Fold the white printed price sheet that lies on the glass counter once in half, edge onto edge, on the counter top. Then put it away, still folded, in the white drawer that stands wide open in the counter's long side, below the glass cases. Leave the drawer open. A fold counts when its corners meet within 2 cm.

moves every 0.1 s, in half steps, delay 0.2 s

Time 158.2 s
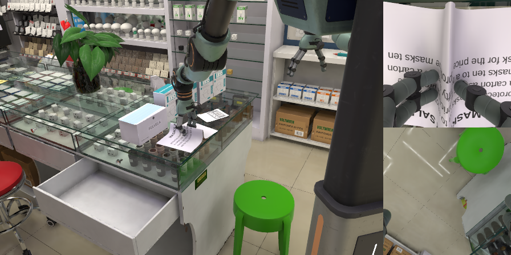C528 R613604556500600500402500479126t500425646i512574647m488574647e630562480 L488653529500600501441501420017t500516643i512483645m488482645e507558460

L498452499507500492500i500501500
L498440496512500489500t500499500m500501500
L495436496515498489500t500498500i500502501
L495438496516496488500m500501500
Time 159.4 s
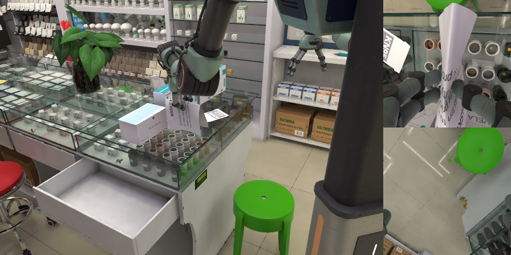C528 R613604556500600500402500479126t500425646i512574647m488574647e630562480 L487624530517595525447530421009t500513644i512487646m488486646e499566438

hold
Li500502500m500502500
L501498496
L495502490503500497500
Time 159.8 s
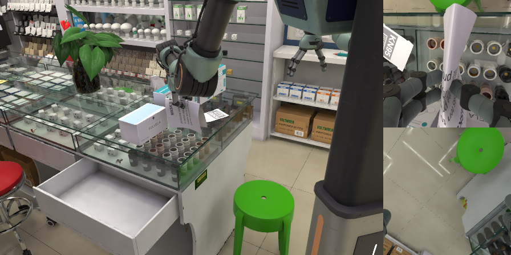C528 R613605556500600500402500479126t500425646i512574647m488574647e630562480 L487624530517595526447531421006t500511644i512489646m488488646e499566438

L489508482507500495500
L479518469511500494500t500501500
L473526458514498491500i500499500m500499500
L470534452512498492500t500501501
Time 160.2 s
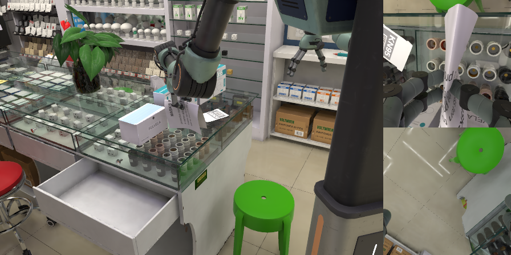C528 R613605556500600500402500479126t500425646i512574647m488574647e630562480 L485625528519594528448534422004t500510644i512490646m488489646e496567433

L472538457507500495500
L473544458
L478542462
L482544466499500502500
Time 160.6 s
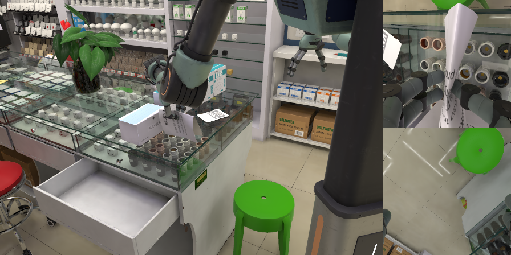C528 R613604556500600500402500479126t500425646i512574647m488574647e630562480 L479633519523591535450542424006t500512645i512489646m488488646e490566423

L482544469497500503500
L485542474496500505500
L488540477493500505500
L490540481493500505500
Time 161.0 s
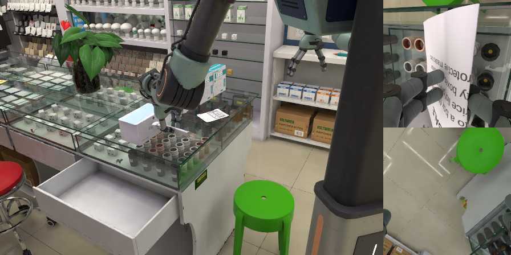C528 R613605556500600500402500479126t500425646i512574647m488574647e630562480 L475643512523592533450540423007t500512645i512489646m488488646e489566421

L490536484493500505500
L493528486
L498518490497500503500t500501500
L499508492492500506500t500507501i500494501m500494501
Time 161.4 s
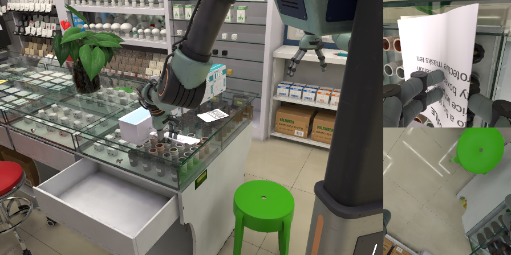C528 R613605556500600500402500479126t500425646i512574647m488574647e630562480 L472652508520594529449535422007t500512645i512489646m488488646e491566424

L498500493486500509500t500517501i500483501m500484501
L497496495485500511500t500522500i500479501m500479501
L498496496485500511500t500519500i500481500m500482500
L500498494482500511500t500517499
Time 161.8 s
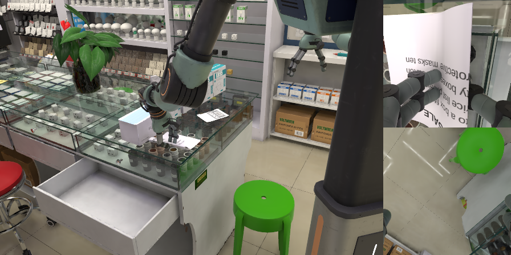C528 R613604556500600500402500479126t500425646i512574647m488574647e630562480 L472653507515596523447527420026t500522646i512479647m488478647e492567426

L498498493482500511500t500512499
L497498495485500511500t500508499
L498496496485500511500t500499500
L498496493485500511500t500495501
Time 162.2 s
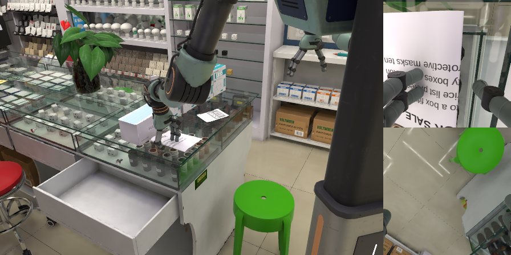C528 R613605556500600500402500479126t500425646i512574647m488574647e630562480 L471653506508599511446513417060t500541645i512464647m488465647e495567430

L500496494485500511500
L501498496489500506500t500497500
hold
L500498497
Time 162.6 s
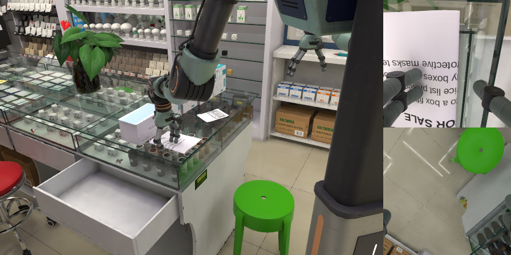C528 R613604556500600500402500479126t500425646i512574647m488574647e630562480 L470653504501600500445501416057t500538646i512464647m488464647e497567435

hold
hold
hold
L496474489495500506500
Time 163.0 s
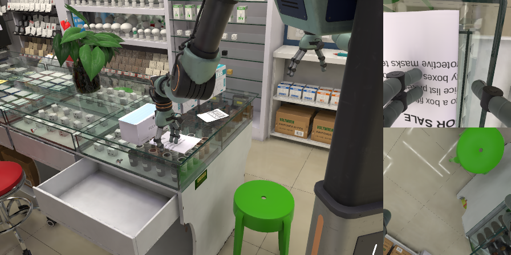C528 R613605556500600500402500479126t500425646i512574647m488574647e630562480 L470653504500600499445500416056t500537645i512464647m488464647e497567435

L487452478489500509500
L479450466
L475468459497500503500
L479502466
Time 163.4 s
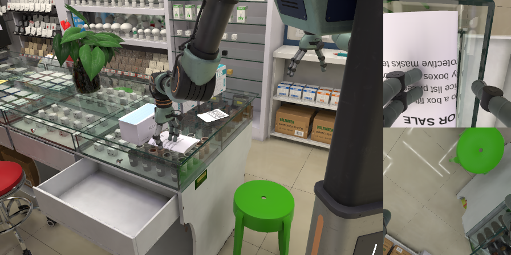C528 R613605556500600500402500479126t500425646i512574647m488574647e630562480 L468647502496600495445494417056t500537645i512464647m488464647e495567430

L486532480
L495546493
L503542503
L505530504500500500500
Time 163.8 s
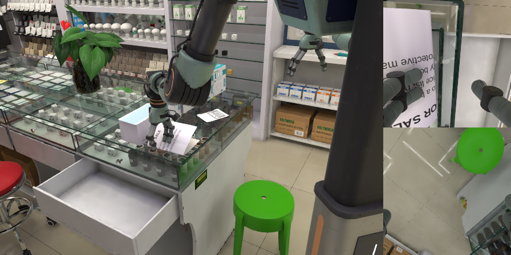C528 R613604556500600500402500479126t500425646i512574647m488574647e630562480 L464649495496600495445493417056t500537645i512464647m488464647e494567428

L503516500
hold
L500504494
L498486493m500498500
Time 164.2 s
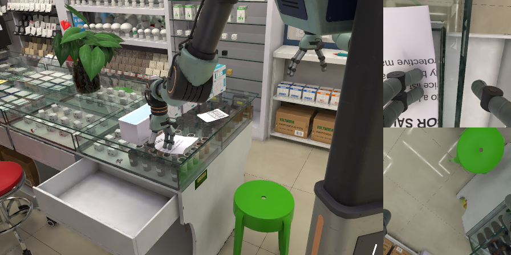C528 R613605556500600500402500479126t500425646i512574647m488574647e630562480 L465654497496600495445494417055t500537645i512465646m488465646e495567431

L495468488
L489454482m500499500
L487456475
L493472481
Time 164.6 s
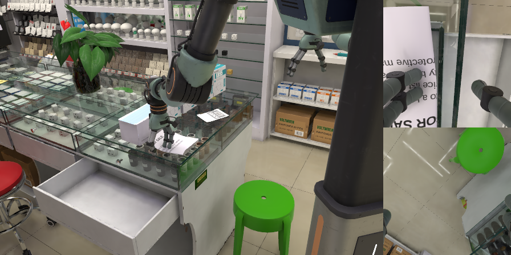C528 R613605556500600500402500479126t500425646i512574647m488574647e630562480 L464651495496600495445493417056t500537645i512464647m488464647e493567426

hold
L500498497
L500498500
hold
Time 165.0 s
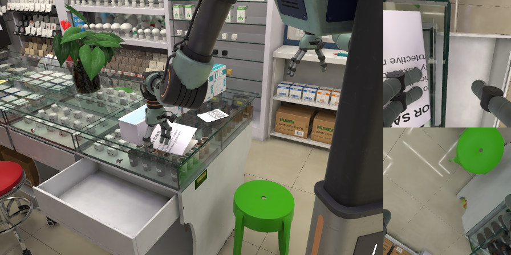C528 R613604556500600500402500479126t500425646i512574647m488574647e630562480 L462646492496600495445493417057t500537645i512464647m488464647e491567423

hold
hold
L501496498
hold
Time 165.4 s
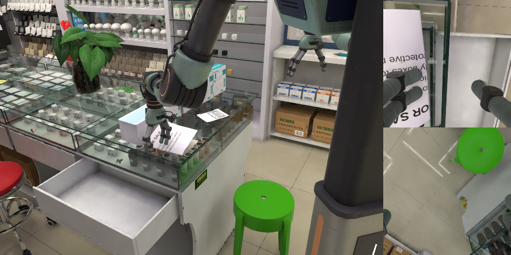C528 R613605556500600500402500479126t500425646i512574647m488574647e630562480 L462646493496600494445493417057t500537645i512464647m488464647e491567423

hold
hold
hold
L503498497
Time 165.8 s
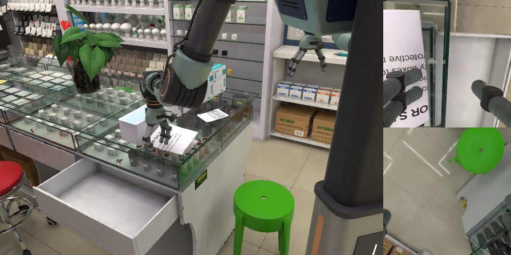C528 R613605556500600500402500479126t500425646i512574647m488574647e630562480 L462646493496600494445493417057t500537645i512464647m488464647e491566423

hold
L489498501
L462498507
L444498510
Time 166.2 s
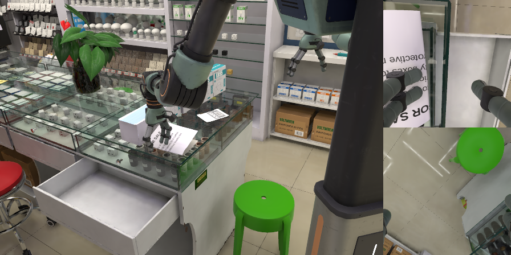C528 R613604556500600500402500479126t500425646i512574647m488574647e630562480 L462646492496600494445493417057t500537645i512464647m488464647e491566424

L437500511
L456506514
L490518521
L511528520
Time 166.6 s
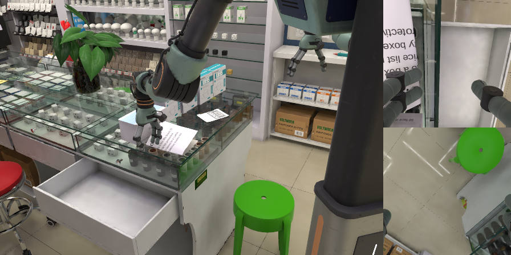C528 R613605556500600500402500479126t500425646i512574647m488574647e630562480 L450646495496600494445493417057t500537645i512464647m488464647e485563431

L515534513
L507532504
L503522500
L501512498
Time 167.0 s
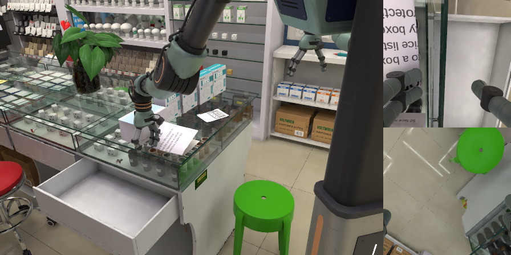C528 R613605556500600500402500479126t500425646i512574647m488574647e630562480 L451653499496600494445493417057t500537645i512464647m488464647e488562438

hold
L498496493
L495478490
L491460486
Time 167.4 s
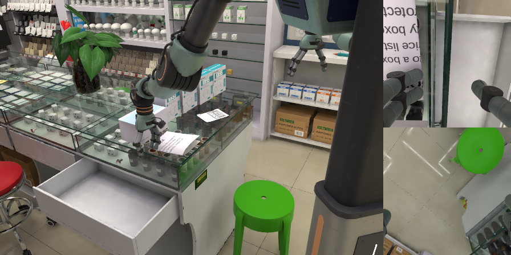C528 R613604556500600500402500479126t500425646i512574647m488574647e630562480 L452654499496600495445494417056t500537645i512465646m488464646e488562438

L487452478
L512462462
L556480451
L574500461
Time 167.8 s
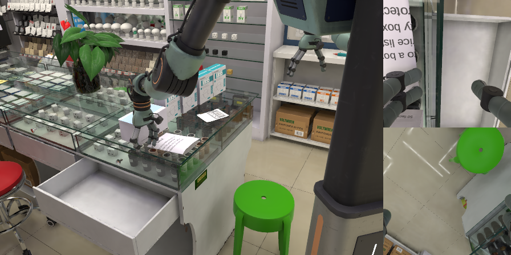C528 R613605556500600500402500479126t500425646i512574647m488574647e630562480 L449647496496600495445493417056t500537645i512464647m488464647e485563429

L555518495
L527530518
L511538518
R500500500 L505534507
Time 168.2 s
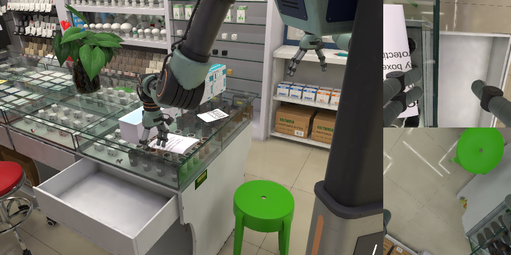C528 R613604556500600500402500479126t500425646i512574647m488574647e630562480 L461649491496600495445493417056t500537645i512464647m488464647e491567425

L503522500
L501512496
hold
L499496492
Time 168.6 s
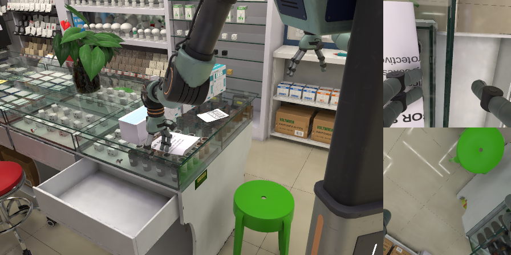C528 R613605556500600500402500479126t500425646i512574647m488574647e630562480 L462654493496600495445494417056t500537645i512464646m488464646e493567428

L498478490
L491460486
L487454478
L510462464
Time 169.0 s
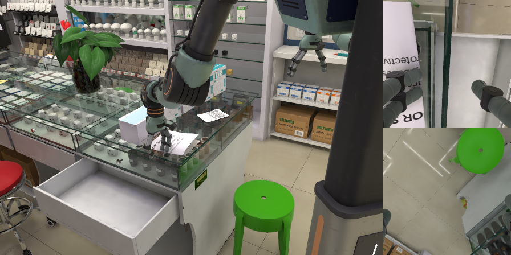C528 R613605556500600500402500479126t500425646i512574647m488574647e630562480 L461652492496600495445493417057t500537645i512463647m488464647e491567424

L555480452
L573502462
L555520495
L527530518
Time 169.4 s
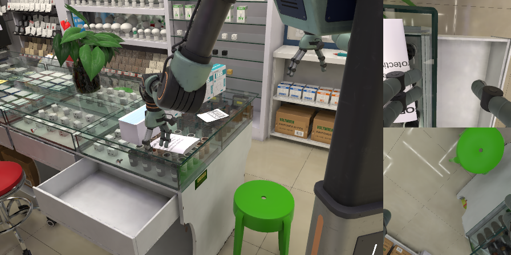C528 R613604556500600500402500479126t500425646i512574647m488574647e630562480 L467646484496600495445493417057t500537645i512463647m488464647e494568413

L510536516
L505534507
L500524500
L501512496
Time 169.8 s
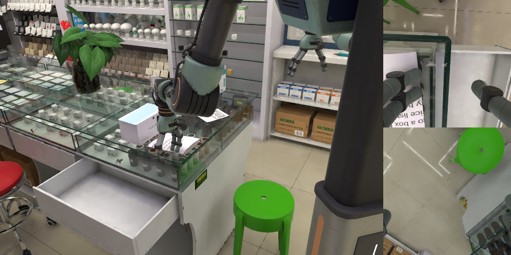C528 R613605557500600500402500479126t500425646i512574647m488574647e630562480 L472653487496600494445493417057t500537645i512463647m488464647e498569418

hold
L499496492
L498478490
L497458492
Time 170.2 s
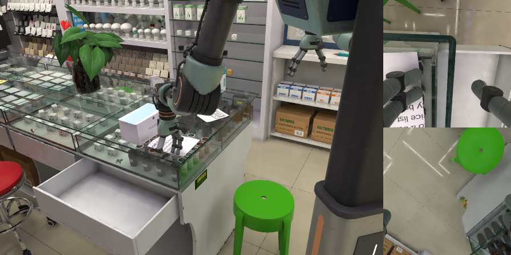C528 R614605556500600500402500479126t500425646i512574647m488574647e630562480 L472654487496600495445494417056t500537645i512464646m488464646e498569418

L497444492
L490446505
L482464527
L474480551
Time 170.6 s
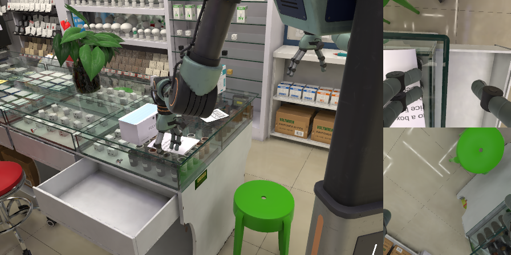C528 R613605556500600500402500479126t500425646i512574647m488574647e630562480 L471646486496600495445493417057t500537645i512463647m488464647e495569415

L477492563
L485496553
L496496526
hold
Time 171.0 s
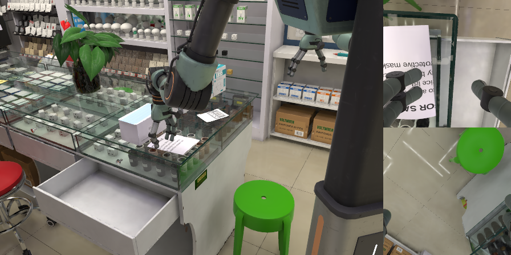C528 R613605556500600500402500479126t500425646i512574647m488574647e630562480 L467643497496600494445493417057t500537645i512463647m488464647e494567427

L502496494
hold
hold
L500500500
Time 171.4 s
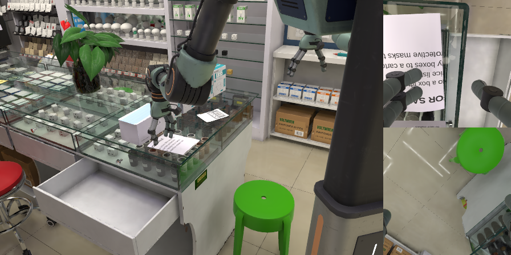C528 R613604556500600500402500479126t500425646i512574647m488574647e630562480 L466642498496600494445493417057t500537645i512463647m488464647e494567428

L500502503
hold
L501498498
hold
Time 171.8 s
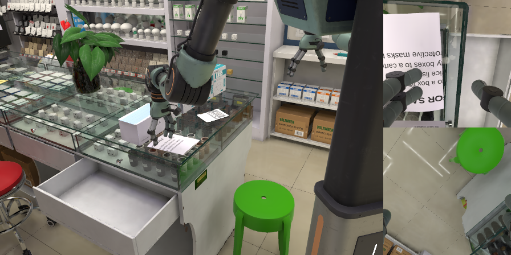C528 R613605556500600500402500479126t500425646i512574647m488574647e630562480 L466643499496600494445493417057t500537645i512463647m488464647e494567428

hold
L514516520500494500500
L525534541500490500500
L522544535500488500500
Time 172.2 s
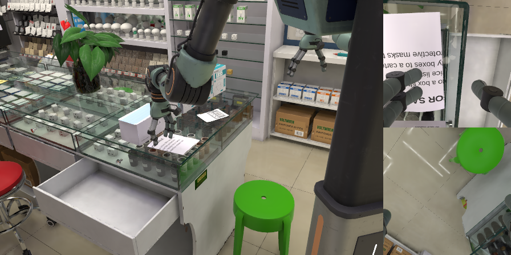C528 R613605556500600500402500479126t500425646i512574647m488574647e630562480 L466643499496600494446493416057t500537645i512463647m488464647e495567430

L509546514500488500500
L501536498
L500522494
L500508497
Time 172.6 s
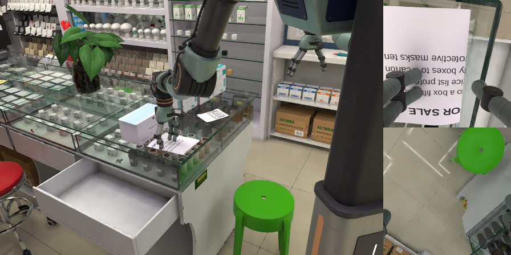C528 R613605557500600500402500479126t500425646i512574647m488574647e630562480 L470653505497600493453493412057t500537645i512463647m488464647e498566439

L500502494
L496502489
L490502481499502502500i500501500
L481502467499504502500m500501500
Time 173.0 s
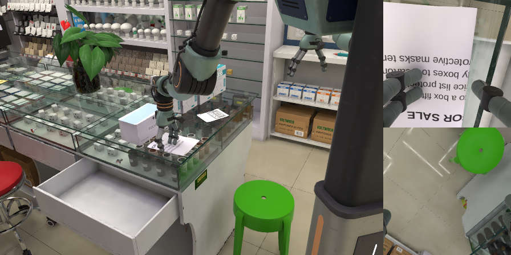C528 R613605556500600500402500479126t500425646i512574647m488574647e630562480 L469654504497600495453494412057t500537645i512463647m488464646e498566439

L476502455498506499500
L474502451498506499500
L471502451499506502500
L473502452499506502500
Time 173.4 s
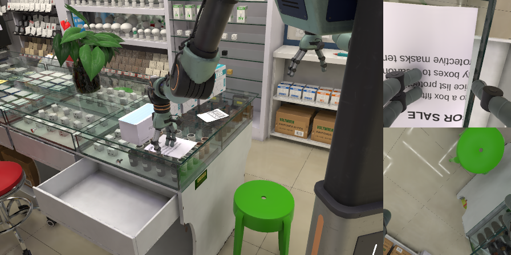C528 R613605556500600500402500479126t500425646i512574647m488574647e630562480 L466654499497600495450494413057t500537645i512463646m488464646e495566432

L474502454499506502500
L479502460497506500500
L485502471m500501501
L492502482i500502501
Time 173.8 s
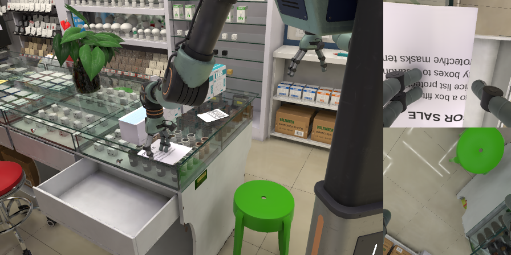C528 R613605556500600500402500479126t500425646i512574647m488574647e630562480 L460654490496600495447494416056t500537645i512464646m488464646e491566424

L496498489
L498482490
L496466489501502498500
L496472489512502492500i500500499
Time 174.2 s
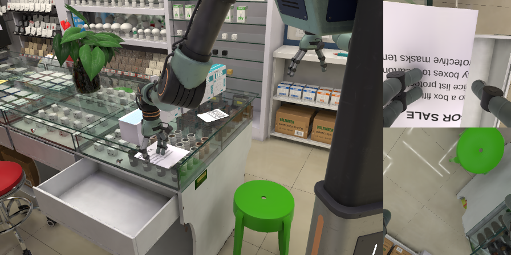C528 R613605556500600500402500479126t500425646i512574647m488574647e630562480 L458654487497600494446493416056t500537645i512465647m488464647e490566422

L495492485523500486500i500499499m500500499
L493504486527500481500m500499499
L493506486530500481500i500499500
L495508488531500479500
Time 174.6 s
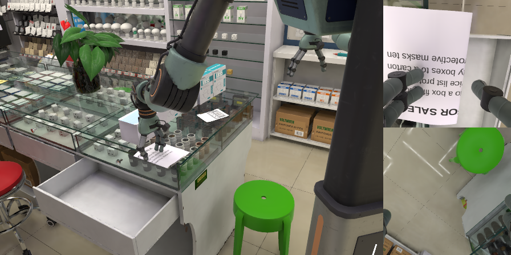C528 R613605556500600500402500479126t500425646i512574647m488574647e630562480 L457650485503600505445506416055t500537645i512465646m488465647e484563412

L495508488531500479500
L495508490530500481500
L497510492530500481500
L498512493528500480500
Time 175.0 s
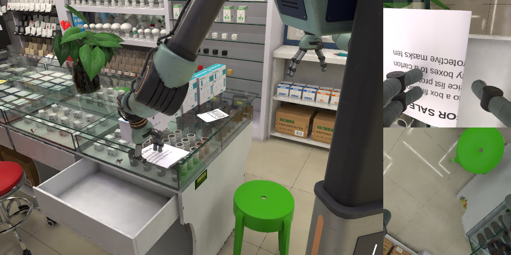C528 R613605556500600500402500479126t500425646i512574647m488574647e630562480 L456652484518595526448532421056t500537645i512464646m488464646e479560405

L501514496530500478500
L501514498530500481500
L503514503527500484500
L508510509520500489500
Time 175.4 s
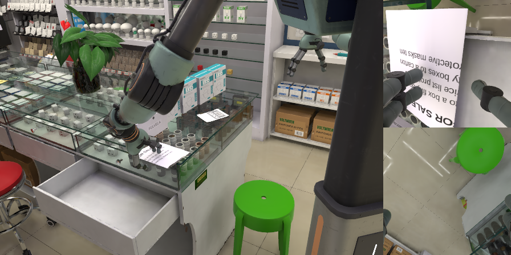C528 R613605556500600500402500479126t500425646i512574647m488574647e630562480 L456655483531584545455555430056t500537645i512464646m488464646e478559407

L514504515512500492500
L515502516505500497500
L512500513
hold
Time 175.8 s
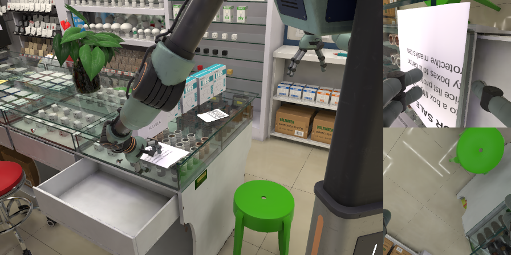C528 R613605556500600500402500479126t500425646i512574647m488574647e630562480 L457657486537574556459567438056t500537645i512464646m488464646e479561412

hold
L503496500
hold
L501498498
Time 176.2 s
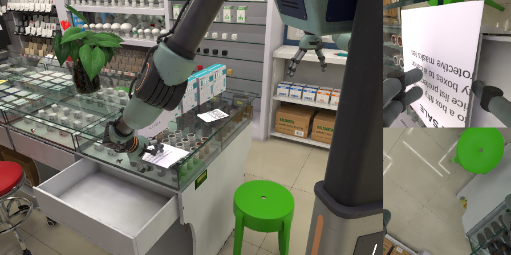C528 R613605556500600500402500479126t500425646i512574647m488574647e630562480 L458658487537574556459567438056t500537645i512464646m488464646e479561413

hold
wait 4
L504496498
hold
hold
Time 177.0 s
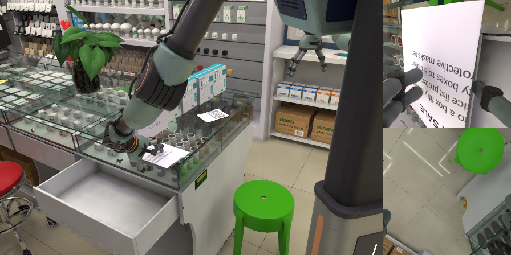C528 R613605556500600500402500479126t500425646i512574647m488574647e630562480 L459658487537574556459567438056t500537645i512464646m488464646e479561413

L500496497
hold
Lt500492500i500508500m500508500
Lt500488500i500512500m500512500
Lt500488500i500512500m500512500
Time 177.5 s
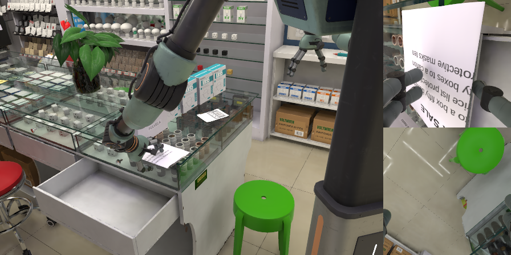C528 R613605556500600500402500479126t500425646i512574647m488574647e630562480 L459657487537574556459567438056t500537645i512465646m488464646e479561412

Lt500488500i500512500m500512500
Lt500488500i500512500m500512500
Lt500488500i500512500m500512500
Lt500498500i500502500m500501500
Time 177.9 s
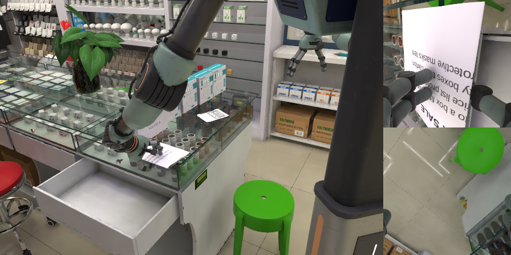C528 R613605556500600500402500479126t500425646i512574647m488574647e630562480 L459657487537574556459567438026t500522645i512479647m488478647e479561412

Lt500495499i500504499m500504499
Lt500495499i500504499m500504499
hold
Lt500497499
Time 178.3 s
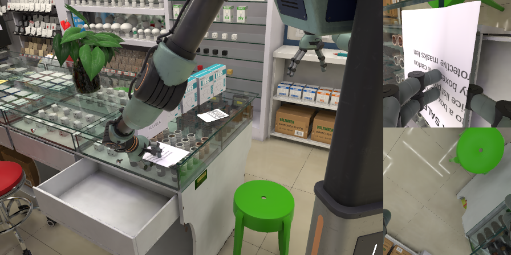C528 R613605556500600500402500479126t500425646i512574647m488574647e630562480 L459657487537574556459567438011t500514645i512486646m488485646e479561412

Lt500498499i500502499m500502499
Li500502500m500502500
L500496497
L495490490
L487480481t500499500
L478468470
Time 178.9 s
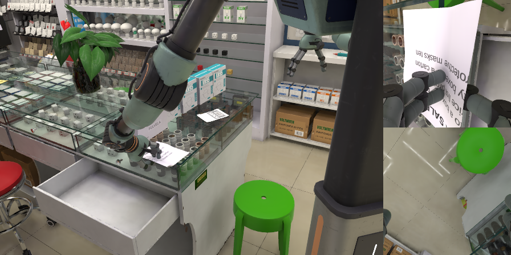C528 R613605556500600500402500479126t500425646i512574647m488574647e630562480 L458657487537574556459567438002t500509644i512491646m488490646e479560411

L469458465t500499500i500501500m500501500
L463452470499500502500t500499500
L456448480497500503500
L447442491495500503500
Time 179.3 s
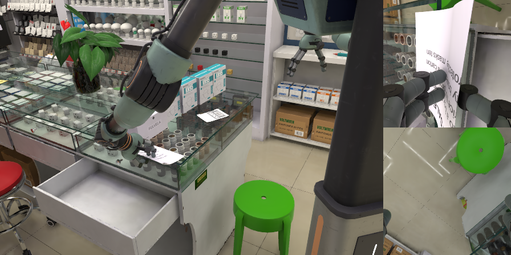C528 R613605556500600500402500479126t500425646i512574647m488574647e630562480 L453650481537575556459566437000t500508644i512491646m488491646e474556403

L440438498493500505500
L438438504492500506500t500501501
L446444504493500505500m500499500
L460456503495500503500i500499501
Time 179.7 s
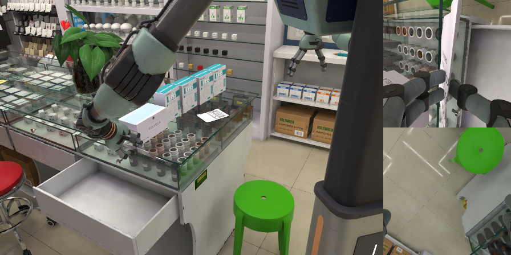C528 R613605556500600500402500479126t500425646i512574647m488574647e630562480 L441639479534578552457562435000t500508644i512492646m488491646e465548400

L476470500t500501500i500499500
L490484499
hold
hold
